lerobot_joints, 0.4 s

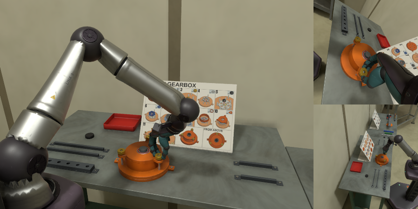R joints 8 50 -51 98 -108 -84 35, 440 -215 87, 0 0 -100, 52 85 0, 19, tips 12 29 123, 23 65 125, 6 61 124, -11 43 56, -22 42 51. Torso joints 715. Base. Camera -298 -445 586, 89 29 -36, 30 -95 -1
{"j1.pos": 8.2, "j2.pos": 50.4, "j3.pos": -50.9, "j4.pos": 97.8, "j5.pos": -108.2, "j6.pos": -84.3, "j7.pos": 34.9, "grip.pos": 19, "thumb_x.pos": 11.8, "thumb_y.pos": 29.3, "thumb_z.pos": 123.2, "index_x.pos": 23.3, "index_y.pos": 64.6, "index_z.pos": 125.2, "middle_x.pos": 6.1, "middle_y.pos": 61.1, "middle_z.pos": 124.1, "ring_x.pos": -10.5, "ring_y.pos": 43.4, "ring_z.pos": 55.7, "little_x.pos": -22.0, "little_y.pos": 41.5, "little_z.pos": 51.1, "t1.pos": 715.0, "forward.pos": 0.0, "left.pos": 0.0, "turn_left.pos": 0.0}

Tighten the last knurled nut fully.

{"j1.pos": 7.2, "j2.pos": 49.1, "j3.pos": -51.7, "j4.pos": 101.0, "j5.pos": -105.2, "j6.pos": -81.5, "j7.pos": 38.1, "grip.pos": 3, "thumb_x.pos": 25.7, "thumb_y.pos": 60.2, "thumb_z.pos": 109.2, "index_x.pos": 20.6, "index_y.pos": 46.3, "index_z.pos": 118.9, "middle_x.pos": 5.6, "middle_y.pos": 48.4, "middle_z.pos": 118.1, "ring_x.pos": -10.8, "ring_y.pos": 43.7, "ring_z.pos": 55.4, "little_x.pos": -21.5, "little_y.pos": 41.5, "little_z.pos": 51.2, "t1.pos": 715.0, "forward.pos": -0.2, "left.pos": 0.0, "turn_left.pos": 0.0}
